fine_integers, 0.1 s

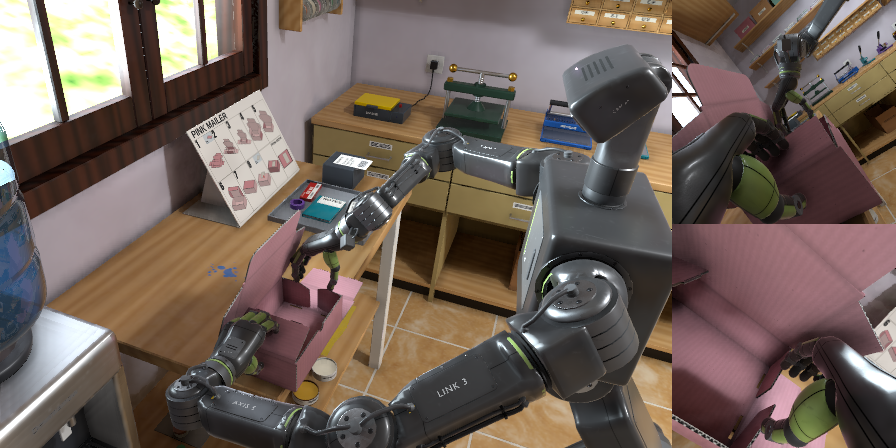R 510 -110 904, 3 6 -100, 100 -4 3, 62, tips 15 11 124, 21 89 125, 4 86 125, -12 88 121, -27 89 109. L 532 119 904, -6 -70 -71, 7 70 -71, 55, tips 15 -12 124, 21 -82 125, 4 -82 126, -13 -82 122, -27 -84 110. Base. Camera 219 821 1644, 22 -83 -52, -96 -29 5
51022,-11012,90430,-22475,-21616,-931,6174,1531,1068,12437,2101,8853,12520,409,8632,12544,-1239,8786,12149,-2731,8945,10913,53202,11918,90354,-1378,-28751,11909,5531,1515,-1156,12415,2110,-8202,12502,367,-8171,12597,-1252,-8229,12175,-2724,-8442,10966,0,0,0

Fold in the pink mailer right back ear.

50736,-11064,89614,-22469,-21610,-792,6358,1521,819,12455,2106,8541,12586,409,8653,12546,-1243,8765,12149,-2742,8886,10869,53221,11700,89989,-1364,-28929,11403,5487,1536,-1225,12436,2109,-8185,12501,367,-8171,12497,-1249,-8200,12176,-2715,-8441,10967,-18,-12,0
